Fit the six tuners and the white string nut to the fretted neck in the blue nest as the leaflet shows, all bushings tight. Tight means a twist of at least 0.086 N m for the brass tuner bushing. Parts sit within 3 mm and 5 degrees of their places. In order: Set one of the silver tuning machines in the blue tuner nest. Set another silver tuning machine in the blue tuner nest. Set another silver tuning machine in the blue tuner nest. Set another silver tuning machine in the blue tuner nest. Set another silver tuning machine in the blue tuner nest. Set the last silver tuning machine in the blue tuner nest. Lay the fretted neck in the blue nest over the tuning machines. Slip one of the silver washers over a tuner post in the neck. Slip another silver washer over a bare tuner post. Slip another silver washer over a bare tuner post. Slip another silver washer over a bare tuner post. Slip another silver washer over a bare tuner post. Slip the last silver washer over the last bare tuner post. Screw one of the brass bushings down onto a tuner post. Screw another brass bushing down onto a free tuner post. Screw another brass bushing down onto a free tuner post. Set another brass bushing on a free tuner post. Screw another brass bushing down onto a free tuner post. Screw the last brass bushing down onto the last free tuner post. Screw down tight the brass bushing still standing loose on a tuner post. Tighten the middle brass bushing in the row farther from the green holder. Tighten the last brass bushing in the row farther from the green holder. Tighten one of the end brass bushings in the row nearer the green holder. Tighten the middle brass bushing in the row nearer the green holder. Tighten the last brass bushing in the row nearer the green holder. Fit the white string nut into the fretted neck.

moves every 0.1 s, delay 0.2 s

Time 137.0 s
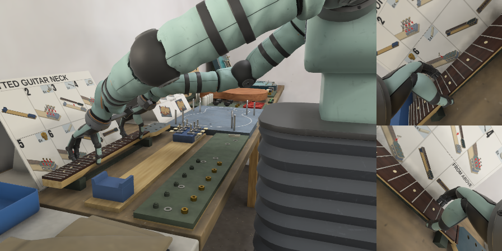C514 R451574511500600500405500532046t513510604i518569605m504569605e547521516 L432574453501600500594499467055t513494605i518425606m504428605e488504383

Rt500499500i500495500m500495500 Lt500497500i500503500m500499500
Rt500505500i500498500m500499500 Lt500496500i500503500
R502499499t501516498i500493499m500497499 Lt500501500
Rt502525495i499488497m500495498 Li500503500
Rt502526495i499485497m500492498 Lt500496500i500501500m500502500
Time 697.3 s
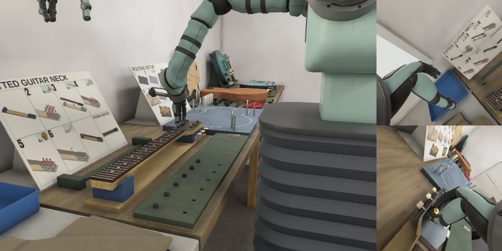C514 R492569534500600501523499597020t513523604i520556605m505556606e526463519 L443486408501600500594499467070t512502605i518420605m503419605e493457332

R502500500499475500500e517504527
R502499500500465501500e526511538
R502500501500456501500e538517547
R501500501499452501500e544519546
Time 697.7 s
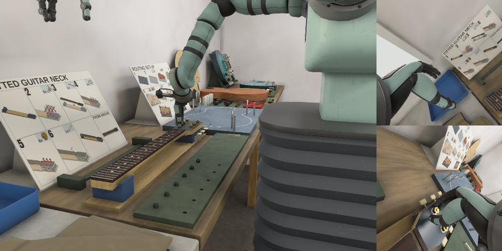C514 R492569534500600500483500598021t513522604i520556605m505556606e534464532 L443486408501600500594499467070t512502605i518420605m503419605e493457332

R500499502499451501500
R501499501500451501500
R501498500500451501500
R502499500499451501500e519494512
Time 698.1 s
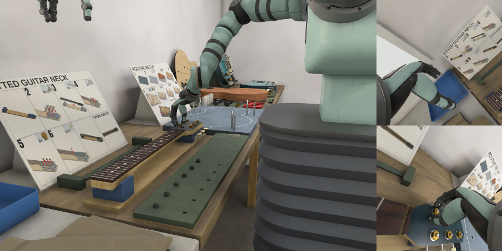C514 R491569534500600500421500561021t513523604i520556605m505556606e550468547 L443486409501600500594499467070t512502605i518420605m503419605e493457332

R502499500499451500500
R502499500499451500500
R502499500499451500500
R502499501499450500500
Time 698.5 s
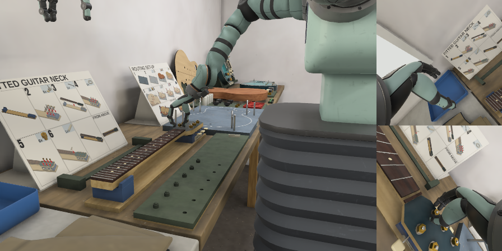C514 R491569533499600500400499490021t513523604i520556605m505556606e557466551 L443486408501600500594499467070t512502605i518420605m503419605e493457332

R501499501499451500500
R502499501500451500500
R502499500500451500500
R501499499500451499500
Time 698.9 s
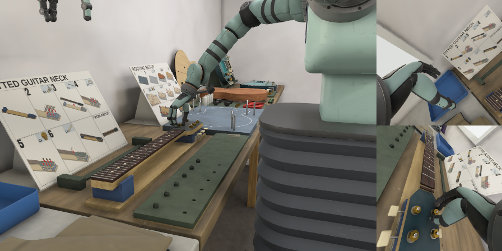C514 R491569534499600500435499424021t513523604i520556605m505556606e556472551 L443486409501600500594499467070t512502605i518420605m503419605e493457332

R500499499500451499500
R500499499500451499500
R501499499500452500500
R501499499500459500500
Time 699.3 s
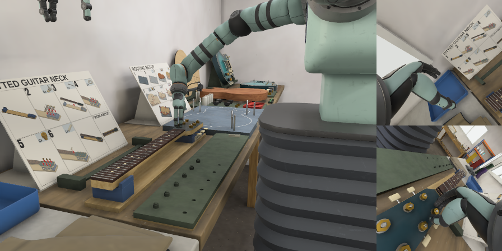C514 R492569534500600500505500400021t513523604i520556605m505556605e544481541 L443486409501600500594499467070t512502605i518420605m503419605e493457332

R501498498500468499500t499501500i500499500m500498500
R501498498501481499500t499504500i500496500m500495500
R501498498501493500500m500494500
Rt500504500i500495500m500494500
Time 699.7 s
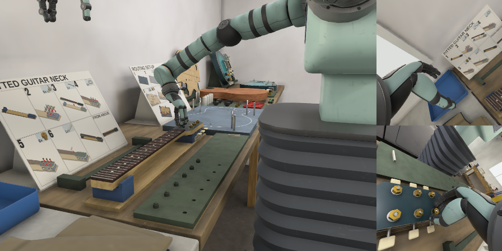C514 R492569534500600500551499414019t513524604i520555605m505554606e535488529 L443486408501600500594499467070t512502605i518420605m503419605e493457332

Rt500504500i500495500m500495500
Rt500504500
Rt500504500i500497500
Rt501503499m500498499
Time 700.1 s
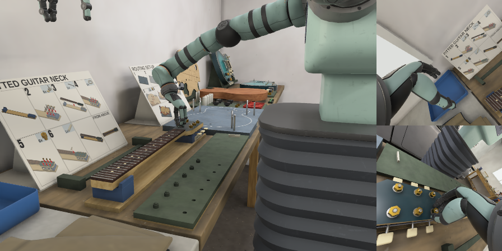C514 R492569534500600500552500415008t512528604i520549605m505548606e535488529 L443486408501600500594499467070t512502605i518420605m503419605e493457332

Rt501507498i499496499m500495498
Rt501509497i499495498m500494497
Rt500507498m500495498
hold
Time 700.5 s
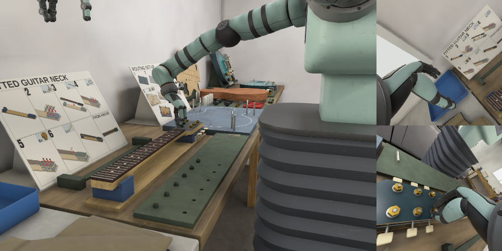C514 R492569534500600500552500414004t513531604i520547605m505546605e535488529 L443486408501600500594499467070t512502605i518420605m503419605e493457332

Ri499497499
Rt501507498
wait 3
Rt500506498i500497499
R503498500
Rt500505498
hold
Rt501506498
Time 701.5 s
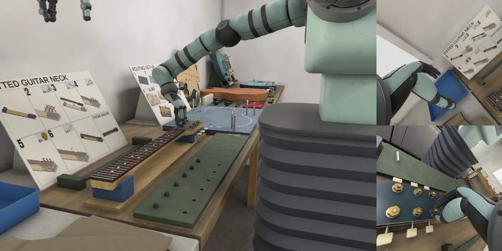C514 R492569534500600500552500414004t512530604i520547605m505546605e535488529 L443486408501600500594499467070t512502605i518420605m503419605e493457332

Rt501507498
R503498500500504500500t501508498
R503498500500515500500i499496499
R503498500500528500500
R503499501500541500500t501506498
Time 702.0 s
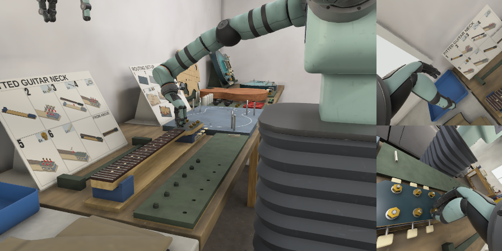C514 R492569534500600500543500410002t512532604i520546605m505546605e537486532 L443487408501600500594499467070t512502605i518420605m503419605e493457332

R503499501499549501500t502504499i500499500
R503498500499551501500t502503499m500497499
R503498500499551500500t502502500e531481524
R503498500499551500500t502501500i499500500m500498500
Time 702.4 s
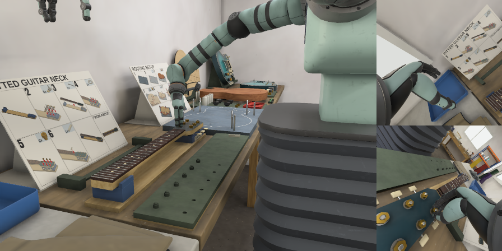C514 R491569534500600500475500403000t511532603i520546605m505545605e550478546 L443486408501600500594499467070t512502605i518420605m503419605e493457332

R503498499500552500500t502500501m500499500
R502498498499552500500t502499500
R502498497499551501500
R502498498500551501500i501500500
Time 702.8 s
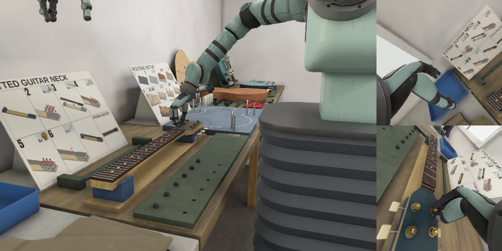C514 R491569534500600499414500449002t510531604i519546605m506545605e559469552 L443486409501600500594499467070t512502605i518420605m503419605e493457332

R502498498500551500500t502500500
R501499499500552500500e486501492
R501499499500552500500m500499499e488510493
R502499499500551499500e482511489
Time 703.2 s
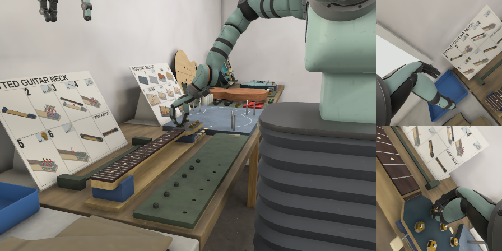C514 R491569534499600499403499525005t511529604i520547605m506545606e554465550 L443486409501600500594499467070t512502605i518420605m503419605e493457332

R502500498500551499500e475510483
R501499498501551499500e472509479
R501499497501547499500e473508477
R501499497501538500500t502503500e478507480
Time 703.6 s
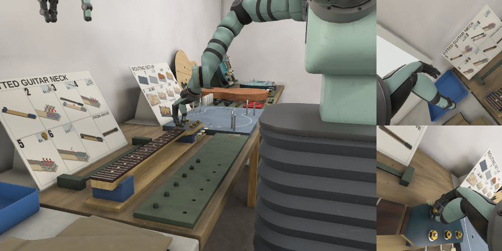C514 R492569535499600499449500586005t511529604i520547605m506546605e546469544 L443486409501600500594499467070t512502605i518420605m503419605e493457332

R501499498500532500500e482505482
R502501497500529499500e473492471
R502501497500527498500e459474447
R500499499500527499500t501501499m500499500e464478446
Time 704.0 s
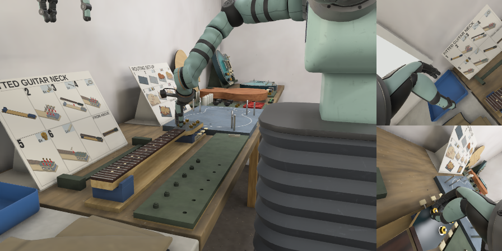C514 R492569535499600500499500600005t511529605i521548606m506546605e536469534 L443486409501600500594499467070t512502605i518420605m503419605e493457332

R497498500501521501500t501501500m500502500e480492465
Rm500499500
R500498501500502500500
Rm500499501
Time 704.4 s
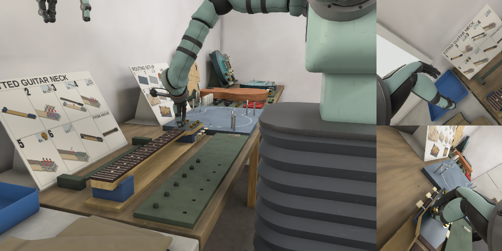C514 R492569534499600500527500596004t512530604i520547605m506546605e526463519 L443487408501600500594499467070t512502605i518420605m503419605e493457332

Rm500499500
hold
Rt501501499
Rt501498499i500504500m500504500
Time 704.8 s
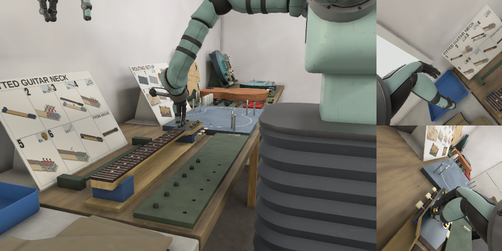C514 R492569534499600500527500596003t512530605i520547605m506544605e526463519 L443486408501600500594499467070t512502605i518420605m503419605e493457332

Rt501494500i500508500m500509500
Rt500493500i500509500m500511500
Rm500510500
Rt500497500m500505500
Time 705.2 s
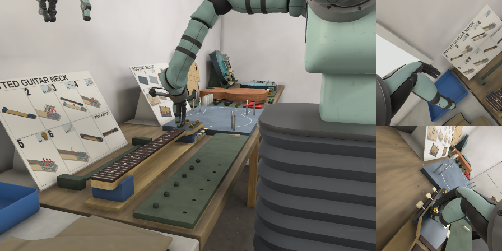C514 R492569534499600500527500596014t513525604i520553605m506552605e526463519 L443486408501600500594499467070t512502605i518420605m503419605e493457332

hold
hold
R502499500500495500500e502501504
R502499500500483500500e508502515
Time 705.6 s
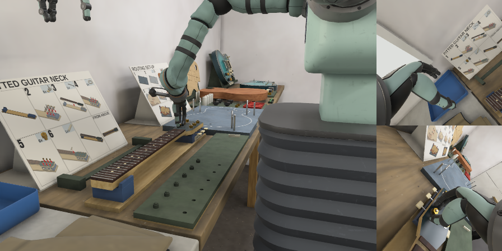C514 R492569534499600500527500596021t513523604i520556605m506557605e526463519 L443486408501600500594499467070t512502605i518420605m503419605e493457332

R502499500500470500500e518503530
R502499500500459500500e529509543
R503501500499452500500e540517551
R501499501499449501500e543514546
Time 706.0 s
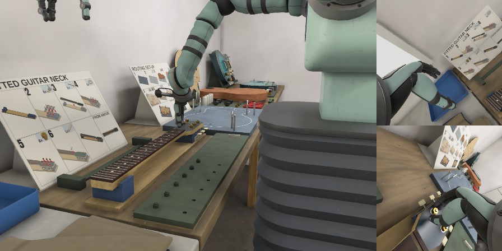C514 R492569534501600501485500599021t513522604i520556605m506557605e534464531 L443487408501600500594499467070t512502605i518420605m503419605e493457332

R501498502500449502500
R501498501499449502500
R501499499499449501500e526495518
R501499499500449501500e520496513
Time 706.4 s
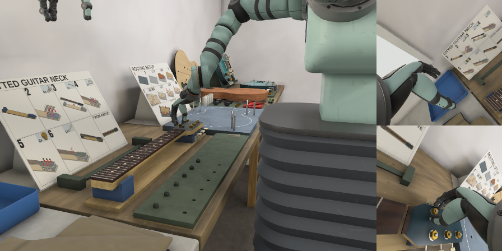C514 R491569534500600500420500560021t513522604i520556605m506557605e550467547 L443486409501600500594499467070t512502605i518420605m503419605e493457332

R501499500499449500500e517497510
R502500500499449500500e515505509
R501498501499449501500
R503500501500449500500
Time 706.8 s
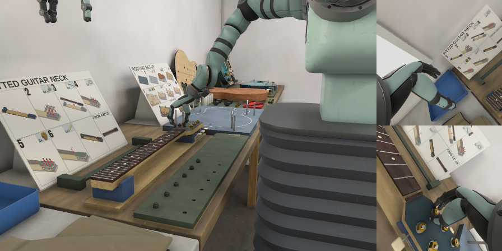C514 R491568533499600500401499486021t513522604i520556605m506557605e557465551 L443486408501600500594499467070t512502605i518420605m503419605e493457332

R502498501500449500500
R502499500499449499500
R502499500499449499500
R501499499500449500500
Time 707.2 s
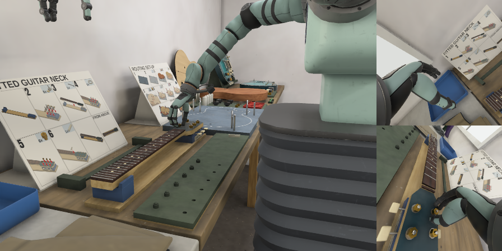C514 R492569534500600500440500420021t513522604i520556605m506557605e557474551 L443486409501600500594499467070t512502605i518420605m503419605e493457332

R501499499500449500500
R501499499500449499500
R501498498500454499500
R501498498500463499500
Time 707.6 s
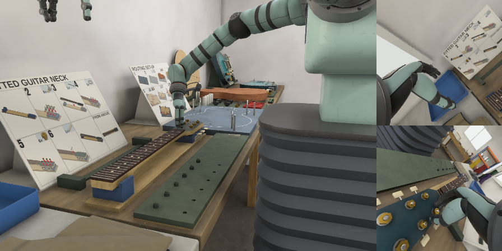C514 R492569534500600500515500401021t513522604i520556605m506557605e543483540 L443486409501600500594499467070t512502605i518420605m503419605e493457332

R501498498501475500500
R501498498501488500500
hold
hold
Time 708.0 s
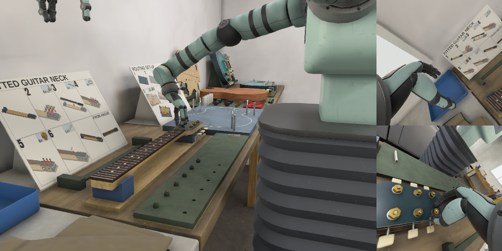C514 R492569534500600500551500414021t513522604i520556605m506557605e536488530 L443486408501600500594499467070t512502605i518420605m503419605e493457332

Rt500505500i500495500m500495500
hold
Rt500505500i500495500m500495500
Rt500505500i500495500m500495500
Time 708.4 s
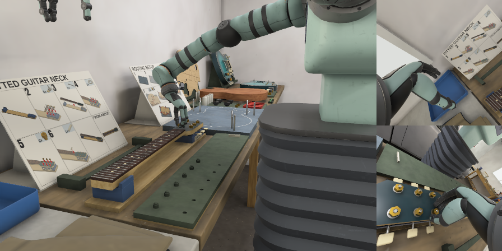C514 R492569534500600500552500414015t513525605i520553605m506553605e535488530 L443486408501600500594499467070t512502605i518420605m503419605e493457332

Rt500504500m500496500
Rt500503499i499499499m500499499
Rt500507497i499498498m500498498
Rt501510496i499497498m499496497
Rm499496498
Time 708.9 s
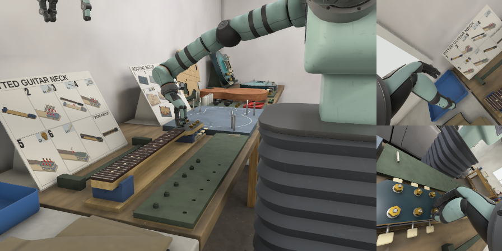C514 R492569534500600500552500414008t513529604i520549604m506550605e535488530 L443486408501600500594499467070t512502605i518420605m503419605e493457332

Ri499496499
Rt500508498m500496499
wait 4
R502498498
hold
hold
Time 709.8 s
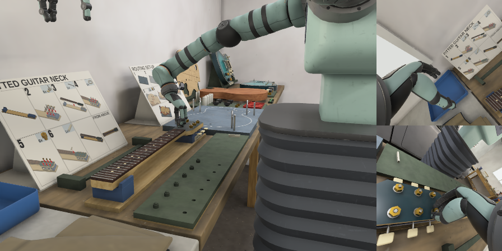C514 R492569534500600500552500414007t513529604i520548604m505550605e535488530 L443486409501600500594499467070t512502605i518420605m503419605e493457332

R501498498500512500500
R501498498500525500500e512490517
R502498499499537500500t500505499i500498500m500499500e521484527
R502498500499546501500t501505498m500499500e531481534
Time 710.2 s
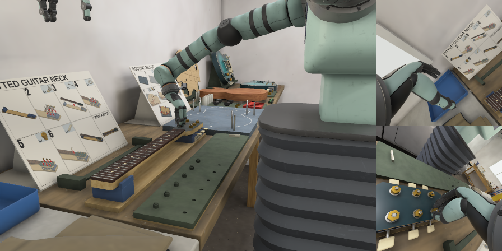C514 R492569533501600500535500406002t513532604i519547604m505547604e538485534 L443486408501600500594499467070t512502605i518420605m503419605e493457332

R502498500500550501500t502506498i500498500
R502498499500551500500t502508497i500497499m500498499
R502498499499551500500m500497499
R502498499499551501500i499497499
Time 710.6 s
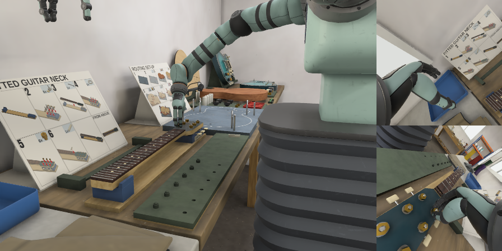C514 R491569534501600500462501407002t511532603i520546605m505547604e552476548 L443486409501600500594499467070t512502605i518420605m503419605e493457332

R502498498500551501500
R502498498500551501500
R501498498500551501500t504507498
R501498498500551500500
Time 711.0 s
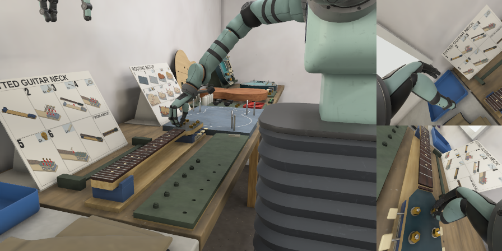C514 R491569534500600499408499461001t511533603i519546604m505547604e558468552 L443486409501600500594499467070t512502605i518420605m503419605e493457332

R501498499500551500500e485497491
R501498499501551500500e488507493
R501499498501550499500
R501499498500550499500e482517488
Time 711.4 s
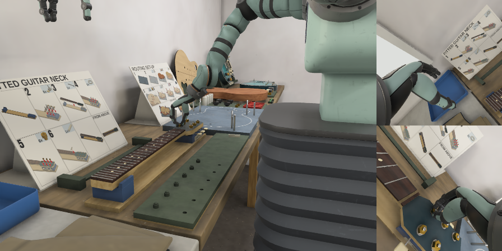C514 R491569534499600499408499539001t511533603i519546605m505546604e553466549 L443486409501600500594499467070t512502605i518420605m503419605e493457332

R500499498501551500500e480516485
R500499498501548499500e475512480
R500499498501537499500e478507481
R500499498501526500500t504507498i500496499
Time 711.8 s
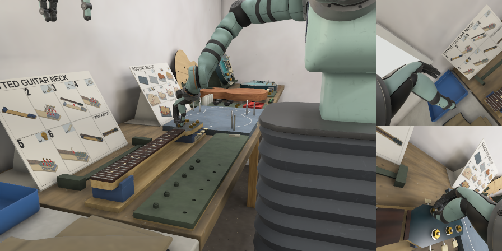C514 R492569534499600499466500594000t511534603i519546605m505545604e545471543 L443487409501600500594499467070t512502605i518420605m503419605e493457332

R499498499500521500500
R500499499500520499500e484499484
R501502497500520499500e465477460
R500500499500523500500t503503499e457466442
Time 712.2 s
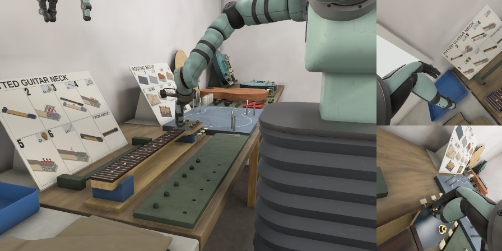C514 R492569534500600500496500600000t512535603i520547605m505544603e539472537 L443486408501600500594499467070t512502605i518420605m503419605e493457332

R498499501501525500500t503501500i498496499m500501501e469482450
R498498501501516500500t503500500e486497475
Ri499497499e496500492
Rt503500501m500502501
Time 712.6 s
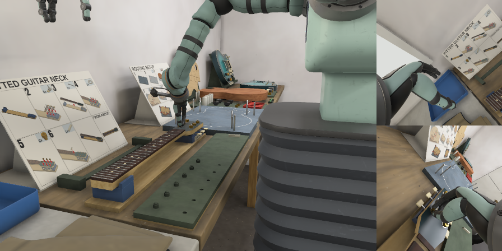C514 R492569534499600500527500596000t512534603i520547605m505544604e526462519 L443487408501600500594499467070t512502605i518420605m503419605e493457332

Rt503499501i499497499
Rt502500500i499498499
Rt501501499i499500500m500499500
Rt500501499i500501500m500499499
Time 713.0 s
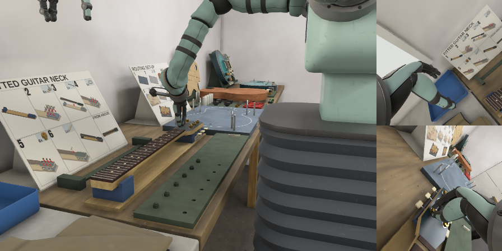C514 R492569534499600500527500596001t512532604i520547605m505545604e526462518 L443486409501600500594499467070t512502605i518420605m503419605e493457332

R500499500t500500499i500502500m500500499
Rt500499500i501502500m500502500
Rt500498500i500503500m500503500
Rt500494500i500507500m500507500
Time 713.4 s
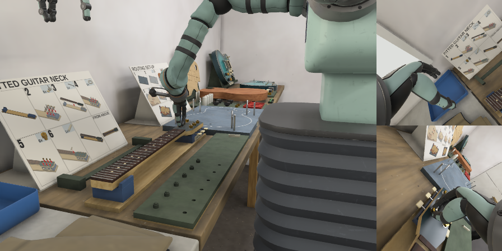C514 R492569534500600500527500596003t511532603i520548605m505546604e526462518 L443486408501600500594499467070t512502605i518420605m503419605e493457332

Rt501492501i500507500m500511501
Rm501511501
Rm501506501
R502499500500499500500t501498500m500501501
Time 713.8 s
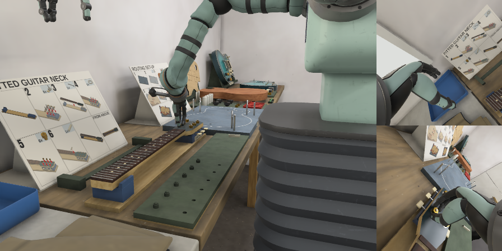C514 R492569534500600500527500596018t512525604i520555605m505556604e526462518 L443486408501600500594499467070t512502605i518420605m503419605e493457332

R502499500500488500500e506501511
R502499501500475500500t500499500e514504526
R502499501500463500500m500499500e524508539
R502501500499454500500e535514548
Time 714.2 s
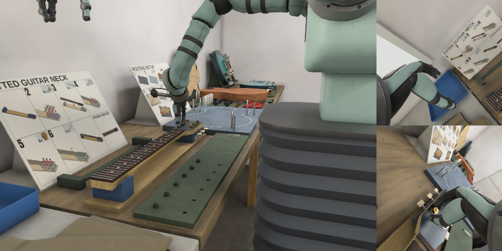C514 R492569534500600501508499600021t513523604i520556605m505557605e529463524 L443486408501600500594499467070t512502605i518420605m503419605e493457332

R501499500499450501500e543516549
R501498502499449502500e540509539
R502498501499449502500e532500527
R502499499500449501500e527496520
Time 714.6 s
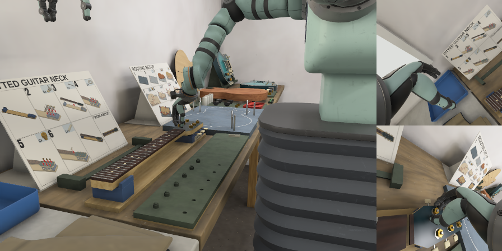C514 R491569534500600500439500579021t512523604i520556605m505556605e545467543 L443486409501600500594499467070t512502605i518420605m503419605e493457332

R501499499500449501500e524496516
R501498500499449501500e519498512
R502499500499449500500
R502499501499449500500
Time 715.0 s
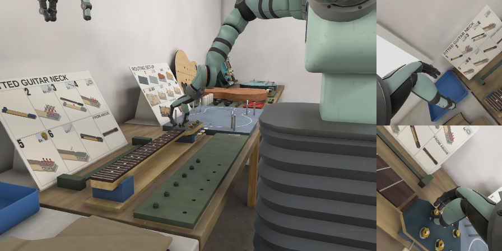C514 R491569533499600500401499513021t512523604i520556605m505556605e555465550 L443486408501600500594499467070t512502605i518420605m503419605e493457332

R502499501499449500500
R503499501500449499500
R502499501500449499500
R501499500499449500500
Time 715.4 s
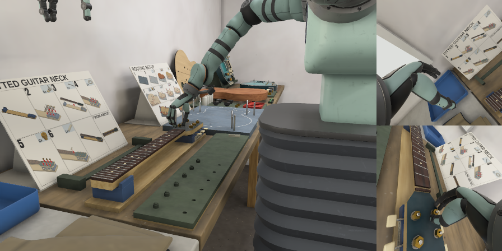C514 R491569533500600500421500439021t512523604i520556605m505556605e558470552 L443486409501600500594499467070t512502605i518420605m503419605e493457332

R501499499499449500500
R501499499500450499500
R501498499500449499500
R501498498500451500500
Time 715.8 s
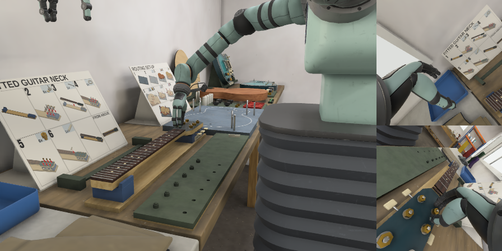C514 R492569534500600500487500401021t513523604i520556605m505556605e548479545 L443486409501600500594499467070t512502605i518420605m503419605e493457332

R500498498500459500500
R501498498500469499500
R501498497501483499500
R502498498
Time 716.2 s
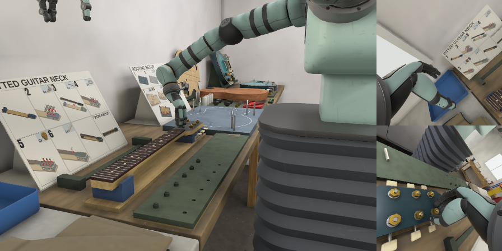C514 R492569534500600499547499412021t513523604i520556605m505556605e536488531 L443486408501600500594499467070t512502605i518420605m503419605e493457332

R502498499500499500500
R502498500t500502500i500498500m500497500
Rt500504500i500495500m500495500
Rt500504500m500495500
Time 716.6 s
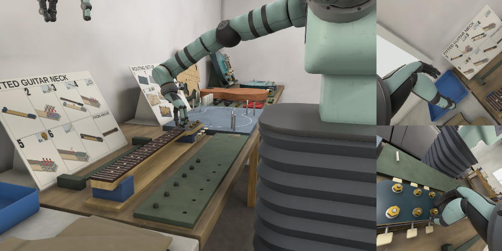C514 R492569534500600500552499415020t513523604i520556605m505556605e535488529 L443486408501600500594499467070t512502605i518420605m503419605e493457332

Rt500504500i500495500m500495500
Rt500504500i500495500m500495500
Rt500504500m500497500
Rt500501499i500499499m500499499
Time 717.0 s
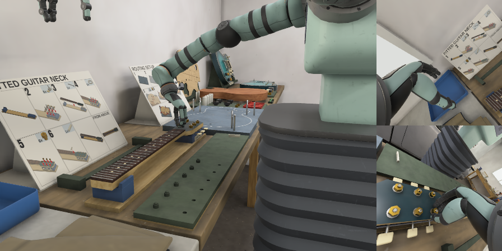C514 R492569534501600500552499414010t513527604i520550605m505550605e535488529 L443486408501600500594499467070t512502605i518420605m503419605e493457332

Rt501505498i499498499m500498498
Rt501509497i499497499m500496498
Rt501510497i499496499
hold
Ri499495498m500496498
